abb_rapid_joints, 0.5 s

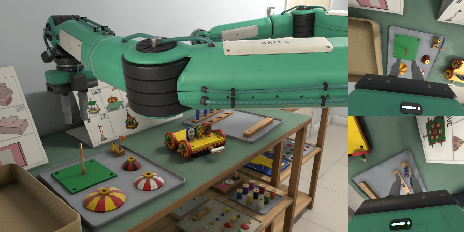R joints 93 24 -103 65 -83 81 -31, 740 -172 108, 0 1 -100, 95 -31 0, 29. L joints 86 34 -76 55 80 -98 8, 769 358 170, 0 0 -100, -19 -98 0, 30. Torso joints 616. Base. Camera 129 815 436, 56 -76 -33, -81 -59 0
T_ROB_R: MoveAbsJ [93.4,24.2,-102.5,65.5,-82.5,80.7,-31.5], vmax, fine, tool0;
T_ROB_R: g_MoveTo 28.8;
T_ROB_L: MoveAbsJ [85.9,34.3,-75.8,54.6,80.1,-97.6,8.3], vmax, fine, tool0;
T_ROB_L: g_MoveTo 30.0;
Set_torso [616.0];
Set_base [0.0,0.0,0.0];

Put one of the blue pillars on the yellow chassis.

T_ROB_R: MoveAbsJ [91.5,23.8,-103.0,64.6,-83.4,78.9,-31.7], vmax, fine, tool0;
T_ROB_L: MoveAbsJ [85.9,34.2,-75.8,54.5,80.1,-97.6,8.2], vmax, fine, tool0;
Set_base [-0.1,-0.1,0.0];
